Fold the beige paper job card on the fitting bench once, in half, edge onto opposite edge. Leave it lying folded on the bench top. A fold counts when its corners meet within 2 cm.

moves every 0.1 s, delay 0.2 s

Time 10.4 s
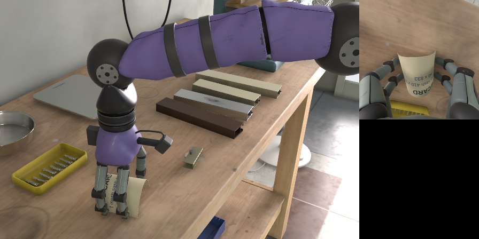C530 R480627389500600500479500402067t518455647i518537646m482537646r482462646e562551383

Rt500510500i500488500m500488500r500512500
Rt500512500i500488500m500488500r500511500
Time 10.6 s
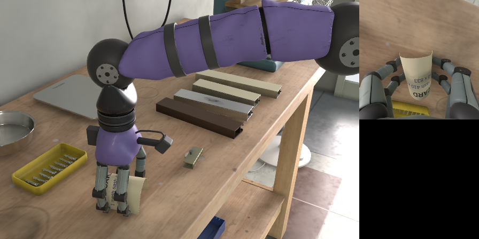C530 R480626389500600500479500402055t518460647i518531646m482531646r482468646e562551383

Rt500512500i500489500m500488500r500511500
Rt500512500i500491500m500490500r500510500
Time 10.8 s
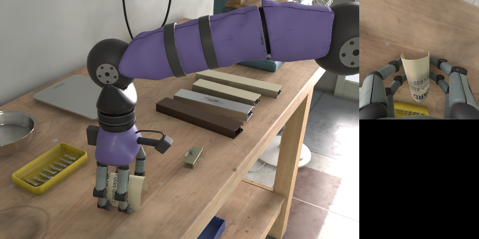C530 R480626389500600500479500402042t518467647i518524646m482525646r482475646e562551383

Rt500512500i500496500m500495500r500504500
Rt500512500i500496500m500497500r500504500
